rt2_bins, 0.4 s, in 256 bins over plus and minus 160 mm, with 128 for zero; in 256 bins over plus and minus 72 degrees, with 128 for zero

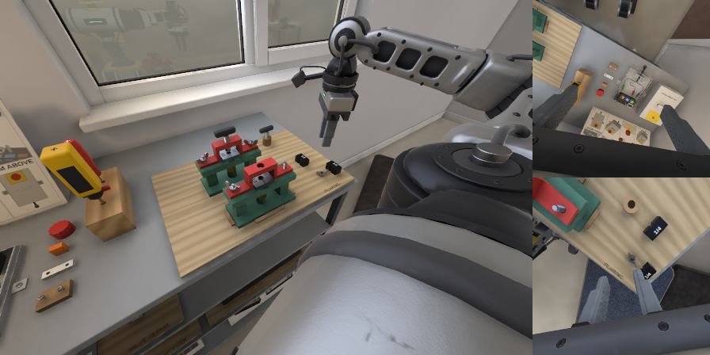R 270 -479 163, 0 1 -100, 63 -78 -1, 32. L 404 161 505, 0 0 -100, 0 100 0, 110. Base. Head -48 44. Camera 95 -61 429, 49 -53 -69, -74 -67 0

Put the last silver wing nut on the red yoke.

0 121 108 66 128 128 151 180 128 128 128 128 128 128 0 128 128 128 128 128
